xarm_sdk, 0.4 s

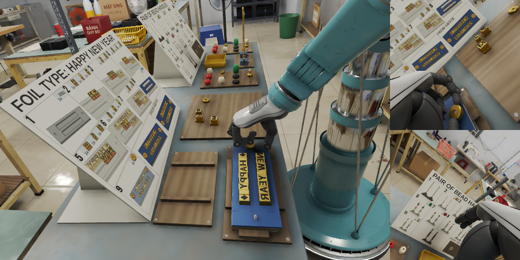R 464 -90 320, 0 0 -100, 100 0 0, 96, tips 15 -12 123, 21 106 124, 4 106 125. L 261 387 15, 0 0 -100, -97 -26 0, 5, tips 8 -33 107, 28 -61 108, 6 -44 72. Base. Camera 170 822 379, 38 -73 -56, -92 -38 -13
right.set_servo_cartesian([463.5, -89.5, 319.9, -180.0, 0.0, 90.0])
right.set_gripper_position(850)
right.move_thumb(15.0, -11.9, 123.1)
right.move_index(21.2, 105.6, 124.3)
right.move_middle(4.0, 106.2, 125.3)
left.set_servo_cartesian([261.1, 387.2, 14.6, -179.9, -0.2, -75.1])
left.set_gripper_position(43)
left.move_thumb(7.7, -32.5, 106.6)
left.move_index(28.0, -60.6, 108.3)
left.move_middle(6.4, -44.2, 71.7)
base.move(0.0, 0.0, 0.0)

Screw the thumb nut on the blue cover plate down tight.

right.set_servo_cartesian([463.9, -89.2, 319.8, -180.0, 0.0, 90.0])
left.set_servo_cartesian([261.5, 388.3, 13.2, -179.9, -0.1, -75.1])
left.set_gripper_position(83)
left.move_thumb(5.6, -29.5, 106.6)
left.move_index(29.6, -65.2, 108.3)
left.move_middle(6.4, -44.2, 71.8)
base.move(-0.2, -0.1, 0.0)
